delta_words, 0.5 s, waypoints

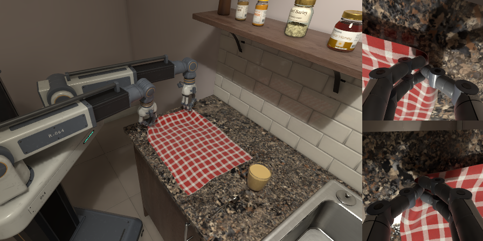R -151 697 875, -5 97 26, 82 -10 56, 0, tips 0 -8 146, 12 2 147, -12 3 147. L 60 699 1019, 4 99 -11, 71 5 70, 0, tips 0 6 145, 12 -4 146, -12 -2 147. Camera 744, 1 61 79, 100 -2 0

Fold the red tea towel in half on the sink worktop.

R right 10 up 28 near 8 tipaway 0 open 1t500518491i500485493m500487494 L right 4 up 27 near 13 tipaway 0t500484492i500511495m500513493
